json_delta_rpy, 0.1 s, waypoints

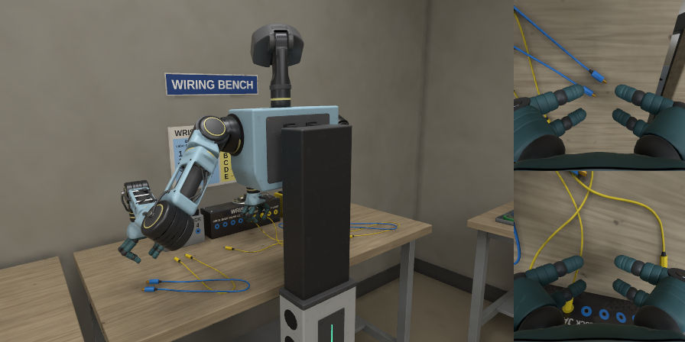R 381 -117 77, -8 -2 -100, -27 96 0, 34, tips 19 -25 110, 19 25 110, -19 25 110, -19 -25 110. L 246 392 103, -8 0 -100, 0 100 0, 34, tips 19 25 110, 19 -25 110, -19 -25 110, -19 25 109. Base. Camera -791 663 574, 81 -55 -19, -56 -83 -3

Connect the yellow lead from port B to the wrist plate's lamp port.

{"right": {"position": {"x": -15.7, "y": 54.0, "z": -2.5}, "rotation": {"roll": 0.0, "pitch": -0.2, "yaw": 7.5}, "grip": 0.30, "thumb": {"thumb_x": 0.0, "thumb_y": 0.0, "thumb_z": 0.5}, "index": {"index_x": 0.0, "index_y": 0.1, "index_z": -0.1}, "middle": {"middle_x": 0.0, "middle_y": -0.4, "middle_z": 0.1}, "ring": {"ring_x": 0.0, "ring_y": -0.2, "ring_z": -0.1}}, "left": {"position": {"x": -0.5, "y": -0.4, "z": 0.2}, "rotation": {"roll": 0.0, "pitch": -0.1, "yaw": 0.0}, "thumb": {"thumb_x": 0.0, "thumb_y": -0.3, "thumb_z": 0.7}, "index": {"index_x": 0.0, "index_y": -0.1, "index_z": 0.1}, "middle": {"middle_x": 0.0, "middle_y": -0.1, "middle_z": 0.1}, "ring": {"ring_x": 0.0, "ring_y": 0.1, "ring_z": 0.1}}}
